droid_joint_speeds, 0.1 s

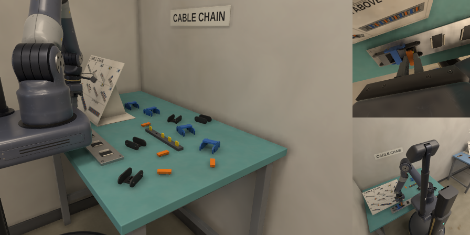R joints -59 40 116 10 28 50, 207 277 72, -10 0 -100, -1 -100 0, 15. Torso joints 538. Base. Camera -74 -835 414, 57 75 -33, 80 -60 1

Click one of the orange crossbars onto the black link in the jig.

[0.00, 0.13, -0.02, 0.04, -0.11, -0.05, 1.00, -0.001, 0.000, 0.000, 0.00]
